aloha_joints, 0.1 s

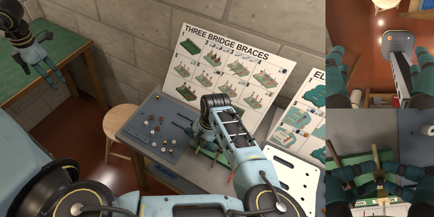R joints 81 63 -98 102 82 -75 -40, 461 -303 888, 0 0 -100, 17 98 0, 7, tips 19 -12 109, 19 11 109, -19 12 109, -19 -12 109. L joints -7 127 13 140 -62 65 -39, 318 250 1047, 0 0 -100, 0 -100 0, 112, tips 19 66 131, 19 -66 131, -19 -66 131, -19 66 131. Torso joints 730. Base. Camera 93 -344 1553, 51 29 -81, 52 -86 2
[-0.122, 2.208, 0.228, 2.448, -1.085, 1.142, -0.686, 1.00, 0.019, 0.066, 0.131, 0.019, -0.066, 0.131, -0.019, -0.066, 0.131, -0.019, 0.066, 0.131, 1.410, 1.108, -1.708, 1.779, 1.436, -1.308, -0.701, 0.06, 0.019, -0.012, 0.109, 0.019, 0.011, 0.109, -0.019, 0.012, 0.109, -0.019, -0.012, 0.109, 0.730, 0.000, 0.000, 0.000]

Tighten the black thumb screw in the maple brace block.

[-0.117, 2.207, 0.230, 2.447, -1.079, 1.148, -0.689, 1.00, 0.019, 0.066, 0.131, 0.019, -0.066, 0.131, -0.019, -0.066, 0.131, -0.019, 0.066, 0.131, 1.460, 1.123, -1.761, 1.766, 1.455, -1.294, -1.394, 0.06, 0.019, -0.010, 0.109, 0.019, 0.010, 0.109, -0.019, 0.010, 0.109, -0.019, -0.010, 0.109, 0.728, 0.000, 0.000, 0.000]
